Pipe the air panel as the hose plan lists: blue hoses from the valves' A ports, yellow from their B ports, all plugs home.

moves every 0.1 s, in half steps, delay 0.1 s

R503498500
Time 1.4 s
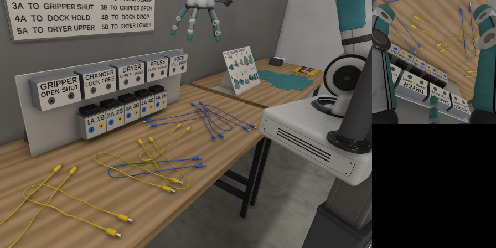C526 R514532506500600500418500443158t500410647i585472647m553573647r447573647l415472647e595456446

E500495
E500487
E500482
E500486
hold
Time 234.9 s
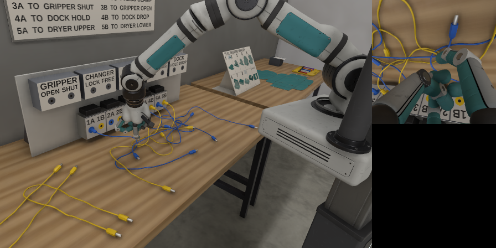C526 R465624473505597524408495538033t500529599i517494647m516522608r489514647l514505619e541500443

R499500507481574507500
R501500508480574504500
R501502508479574503500
R501502508479574500500
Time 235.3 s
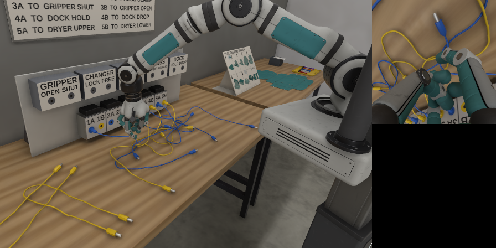C526 R465624474510599505444501583033t500528599i517494647m516522608r489514647l514505618e540504449

R502504507476574498500
R500504506474572496500
R502506507474572494500
R502506507472570489500
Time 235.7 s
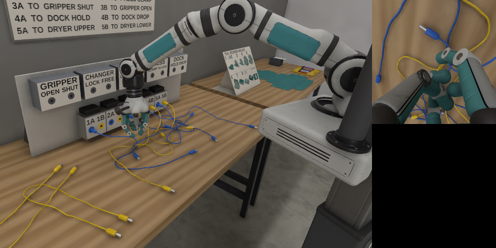C526 R464626475510598481498520598033t500529598i517494647m516522608r489514647l514505619e540511457

R502506507471570488500
R502510507470568485500
R503514505470562485500
R503522503478542489500
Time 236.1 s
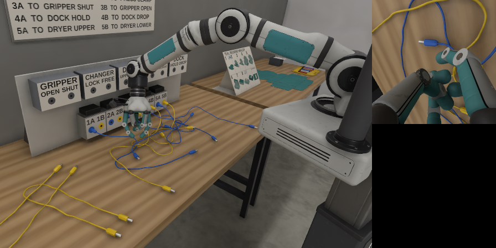C526 R464628476504590456548537580033t500529599i517494647m516522608r489514647l514505618e541520465

R503524503487522494500
R503516500494510498500
hold
R503498500
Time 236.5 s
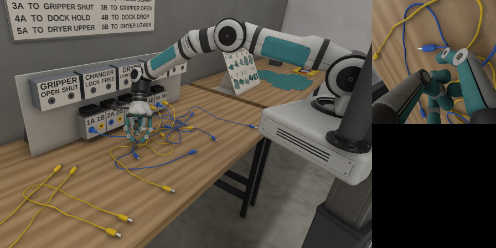C526 R464632476502587450557540571033t500529598i517494647m516522608r489514647l514505619e541525468

hold
R504500498
R503506487
R502512476
R503518466500498500500
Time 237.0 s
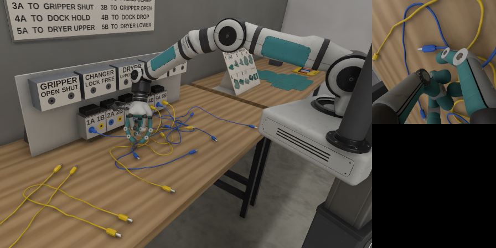C526 R464633474502587450557540572033t500529599i517494647m516522608r489514647l514505618e541525467

R504520464
R503520471499498502500
R503518479
R502518486
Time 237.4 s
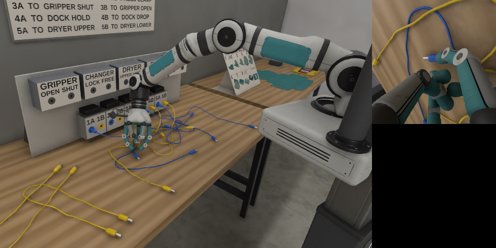C526 R464639467502586450556541572033t500529598i517494647m516522608r489514647l514505619e539526464

R503518490
R502516494
R503512497
R504506498
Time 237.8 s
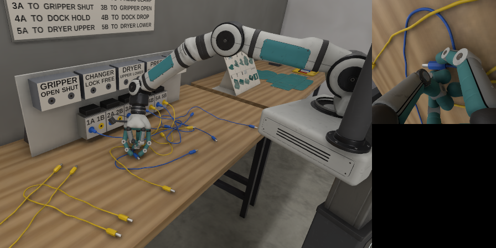C526 R464642466502586450556541572033t500529599i517494647m516522608r489514647l514505619e539529464

R504502498
R504502498r500501500
Ri501501500r500502500
Ri491504499r507492499
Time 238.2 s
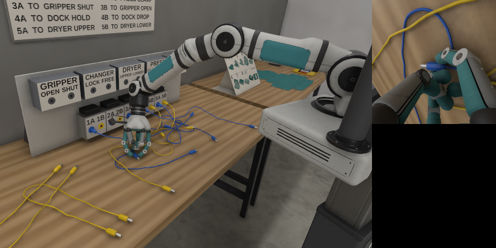C526 R464643466502587450556541572033t500529598i517494646m516522608r489514646l514505619e539529464

Ri485506493r510487493
Ri487505494r509489493
Ri491506494r507493494
Ri493507495r507497496
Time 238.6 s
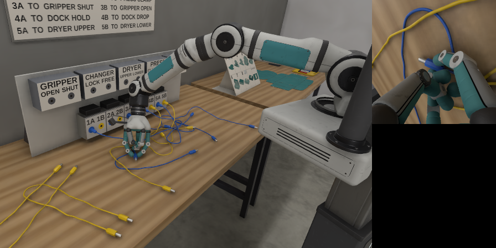C526 R464643466502587450556540572029t500529599i512494646m516522608r492508645l514505619e539529464

Rr505499498
Rr505499499
hold
hold
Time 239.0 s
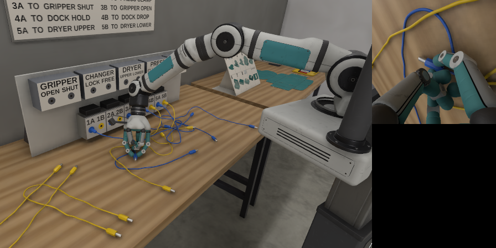C526 R464643466502587450556541572030t500529599i511495645m516522608r491509645l514505618e539529464

hold
Ri482507487r513485487
hold
hold
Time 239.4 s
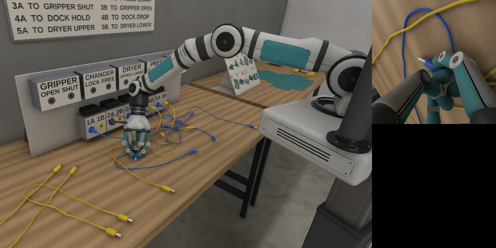C526 R464643466502587450556541572029t500529599i509495644m516522608r491508645l514505619e539529464

Ri487510490r513488489
hold
hold
hold
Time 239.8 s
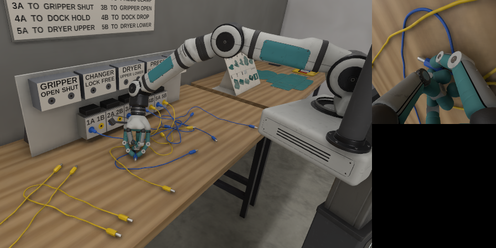C526 R464643466502587450556540572029t500529599i508494643m515522608r491507645l514505618e539529464

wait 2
R504498498
hold
R504496498
R504488498
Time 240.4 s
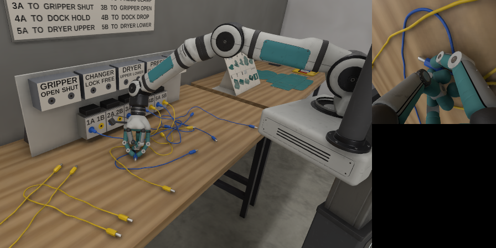C526 R464643466502587450556540572029t500529599i508494644m516522608r491507645l514505619e539528464

R503468500
R502446501499504502500
R503436505496528507500
R502440510491552513500
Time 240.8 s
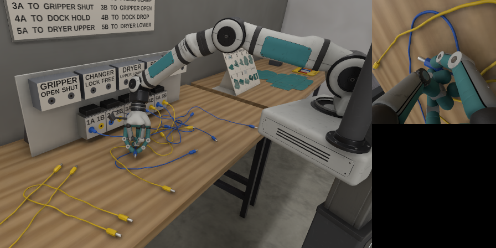C526 R463635466499586449558542570029t500529599i508494644m516522608r491507645l514505618e541518464

R501452514491560513500
R498470514495556509500
R499486507498534506500
R502494501500512503500
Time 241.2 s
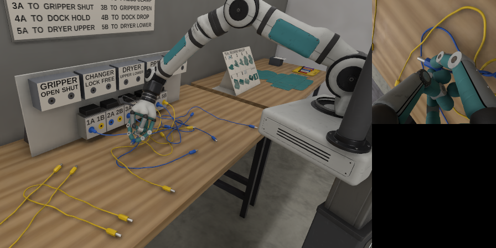C526 R462626469471582452577550539029t500529599i508494644m516522608r491507645l514505619e547504465

hold
hold
hold
hold
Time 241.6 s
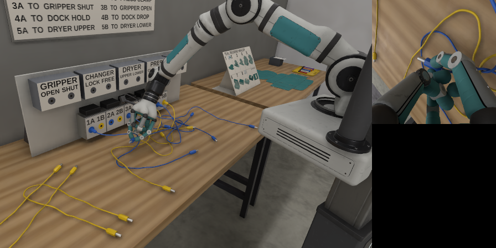C526 R462626469469582453578551537029t500528599i508494644m516522608r491507645l514505618e547503465

hold
R503496497
hold
hold
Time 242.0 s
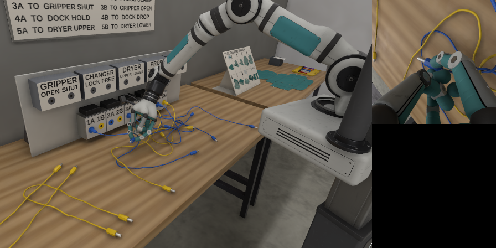C526 R462626469469582452578551537029t500529598i508494644m516522608r491507645l514505619e547503465

hold
R498492506500522503500
R494486513500546506500
R493484520503560505500
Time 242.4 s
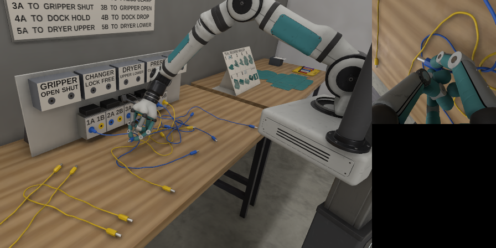C526 R461625470460582458582552524029t500529599i508494644m516522608r491507645l514505618e549499464

R490488523506568505500
R486492525509570502500
R485494530510570501500
R481496534511570499500
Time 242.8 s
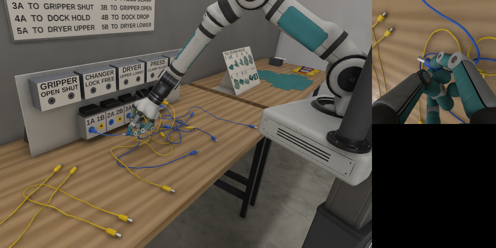C526 R457623477444582489583554482029t500529598i508494644m516522608r491507645l514505619e550492458

R481498534511570496500
R481498528510564498500
R481498528510554498500
R480500530507554498500
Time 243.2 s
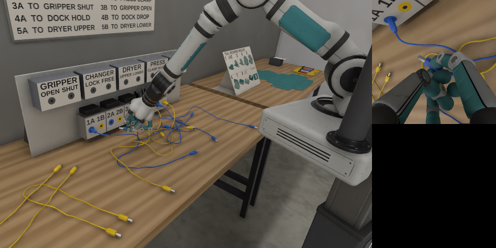C526 R453623485448583521567554450029t500529599i508495644m516522608r491507645l514505618e547493452

R474502533503562497500
R469508536500566497500
R462512541497564497500
R459518539496554499500
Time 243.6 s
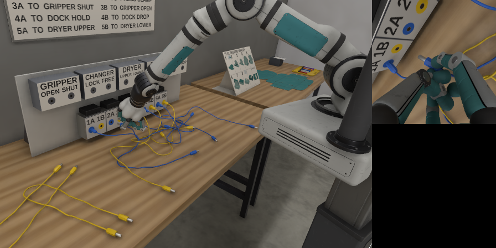C526 R446626494466584541537552423029t500529598i508495644m516522608r491507645l514505619e541504449

R464520533499530502500
R474518525
R487506512
hold
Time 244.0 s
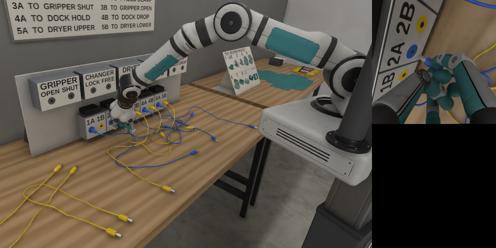C526 R440630500471585545527552419029t500529599i508495644m516522608r491507645l514505619e537515450

hold
R503498500
hold
hold
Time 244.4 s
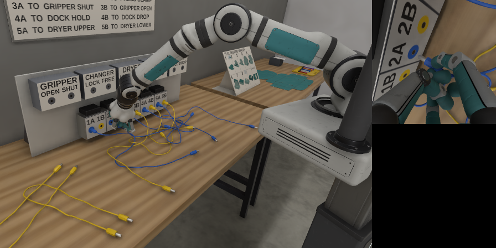C526 R440630500471585545527552419029t500529599i508495644m516522608r491507645l514505619e537515450

R502498501
hold
hold
hold
R499494504497502497500
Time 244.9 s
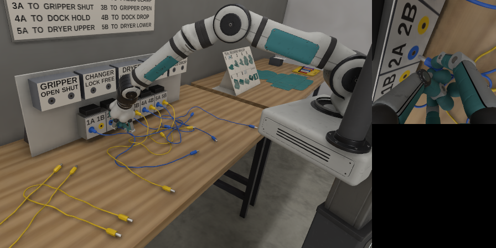C526 R440630500471585545527552419029t500529599i508495644m516522608r491507645l514505619e537515450

R496492507494504495500
R493492508495504493500
R493492505495502493500
R493496505
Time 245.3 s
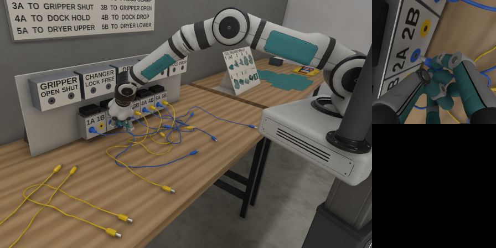C526 R438629501476587542527548417029t500529599i508495644m516522608r491507645l514505618e536519452

R495496506
R497496503
hold
hold
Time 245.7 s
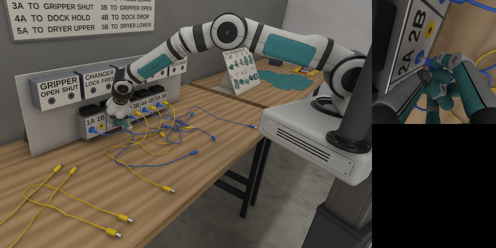C526 R437629502476588541528547416029t500529599i508495644m516522608r491507645l514505619e536521452

hold
hold
hold
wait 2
Ri482508486r514486487
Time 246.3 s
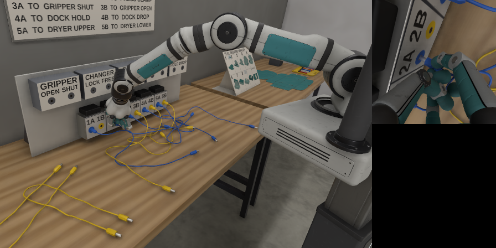C526 R437629502476588542527547416029t500529598i508495644m516522608r491507645l514505619e536521452

hold
Ri483508486
R503496500r514488487
hold
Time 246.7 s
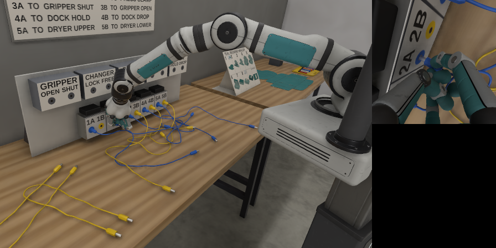C526 R437629502476588542527547416029t500529599i508494643m516522608r491506644l514505619e536520452

hold
hold
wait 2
R492494506500502500500
R484492513
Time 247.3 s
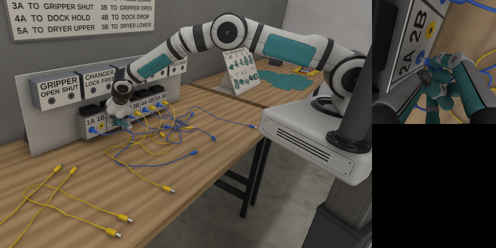C526 R436629502477588542527547416029t500529598i508494643m516522608r491506644l514505619e536522452

R487494512
R492496509
hold
hold
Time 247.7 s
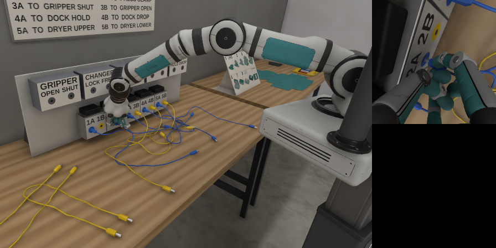C526 R434628504477588541527547416029t500529599i510496644m516522608r494510644l514505619e535525453

R504498501
R508500497
R508498497
hold
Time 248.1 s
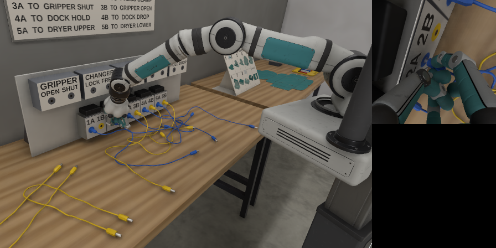C526 R435629504477588542527547416028t500529598i508493644m516522608r493507643l514505619e535523452

hold
Ri500502497r501500497
Ri510497500r494508500
hold
Ri509497500r494508500
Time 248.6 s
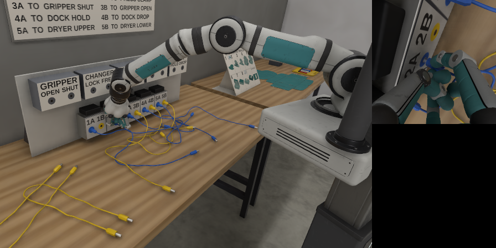C526 R435629504477588542527547416031t500529599i511493642m516522608r490510642l514505619e535523452

Ri508499502r496507502
Ri504501503r500503503
Ri502502503
Ri499502502r502499502
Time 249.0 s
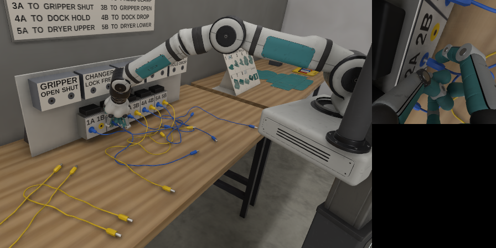C526 R435629503477588542527547416037t500529598i520491645m516522608r486518645l514505619e535523452

Ri499502501r502499501
hold
hold
R514502493502500504500
R522506487505498507500
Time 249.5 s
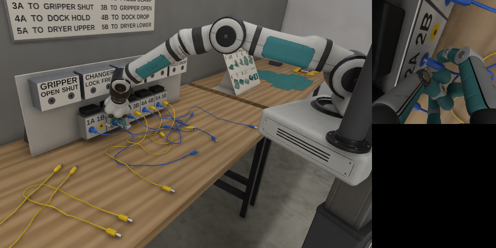C526 R435629503477588542526547416035t500529599i520493646m516522608r488517647l514505619e536521452

R524506484506496508500
R521506484505496507500
R513504490
hold
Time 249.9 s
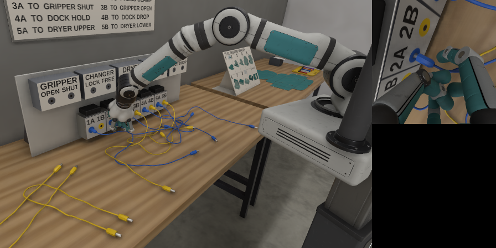C526 R439631500471585544526551418035t500529598i520493646m516522608r488517647l514505619e537516451

hold
hold
R504496498i490503500r506492500
Ri487504497r508489496
Ri486505495r509488495
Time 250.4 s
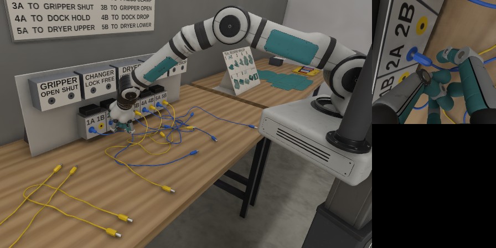C526 R440631500471585544526551418031t500529599i513495646m516522608r492512647l514505618e537516451

Ri484505492r510486492
hold
hold
hold
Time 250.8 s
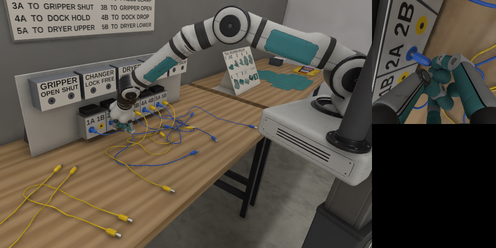C526 R440631500471585544526551418026t500529598i507496645m516522608r495505644l514505619e537516451

R502496501r506493494
Ri490505493
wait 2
R495496506
R487496510
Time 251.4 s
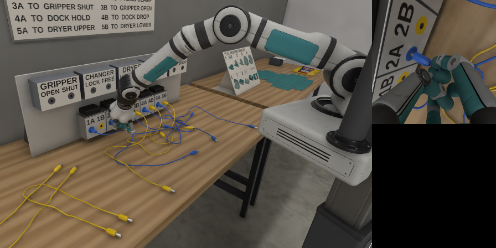C526 R439631501472585544526551418026t500528599i508498645m516522608r496506644l514505618e536517451

R484494513
R481492513
R480492514i480502487r505487492
R480492514r505480487
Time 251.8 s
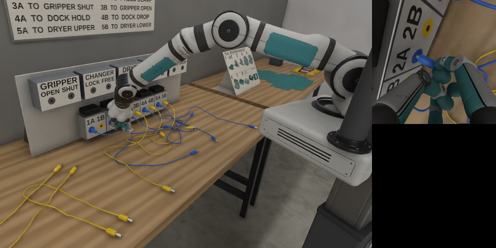C526 R437631502472585544526551418029t500529598i511503645m516522608r500511645l514505619e536520451

R480492514502498504500
R481490516
R484492515
hold
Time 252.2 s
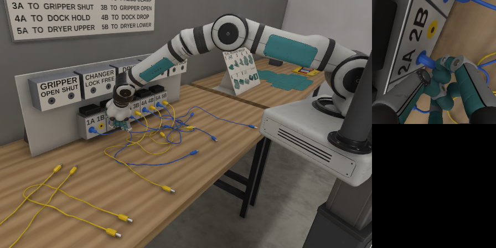C526 R436630502472585544527551418028t500529599i511502645m516522608r499511644l514505618e536521452

R488496514
R488498511
R496498505
R504498498
R508500497
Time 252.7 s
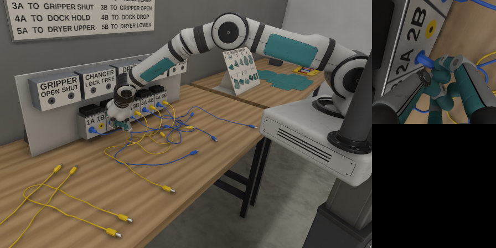C526 R437631502472585544527551418027t500529598i508499644m516522608r497508644l514505619e536519451

R508498497
R507496498
hold
Ri484506488
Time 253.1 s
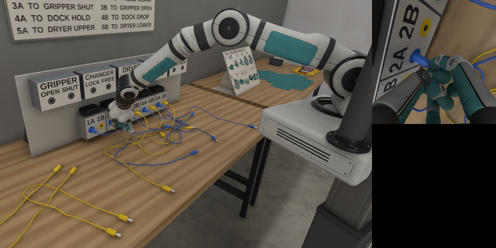C526 R438631501471585544526552419026t500528599i505495644m516522608r494504643l514505618e536517451

hold
Ri504502501r500504501
Ri510500503r497509503
hold
hold
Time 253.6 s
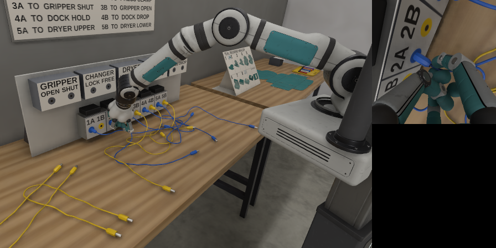C526 R438631501471585544526552419030t500529598i512496646m516522608r492511646l514505619e536517451

hold
hold
Ri501500500
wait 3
R515486489
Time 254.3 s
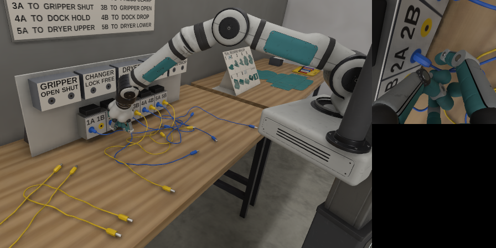C526 R438631501471585544526552419032t500529599i515495647m516522608r491513646l514505619e536517451

R529474478
R547462467
R560458457
R566462451
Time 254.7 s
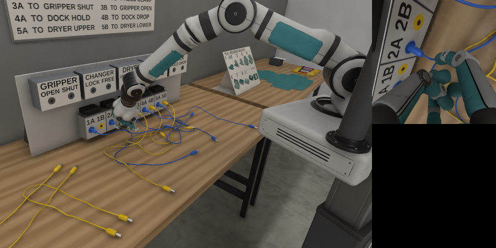C526 R447624494470584545526552419032t500529599i515495647m516522608r491513646l514505619e540503448

R564470452
R554480462
R538488474
R520496486
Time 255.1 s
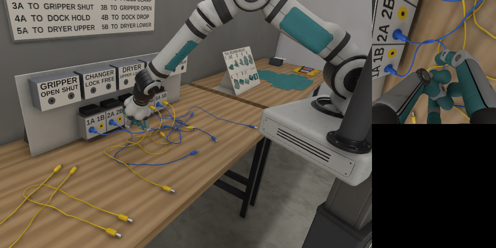C526 R458619486470584545526552419032t500528599i515495647m516522608r491513646l514505618e546492444

hold
R503498500
hold
B500501501
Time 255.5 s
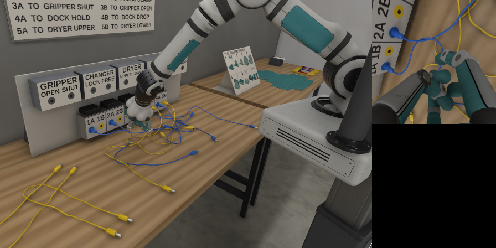C526 R459620485471585544526552419032t500529598i515495647m516522608r491513646l514505619e546492443

B501505510
B502513525
B504523541
B504530554
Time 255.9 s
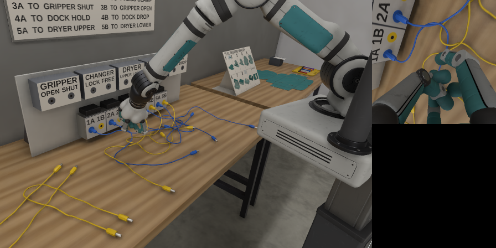C526 R449619471467585542532552421032t500529599i515495647m516522608r491513646l514505618e539492435

B504534562
B504534563
B504531558
B504526548
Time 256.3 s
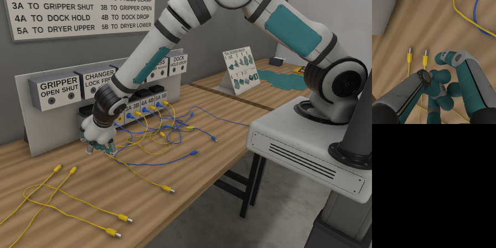C526 R427620425460585535548552429032t500529598i515495647m516522608r491513646l514505619e524492411

B503518533
B502508516
B505507504
B514515500
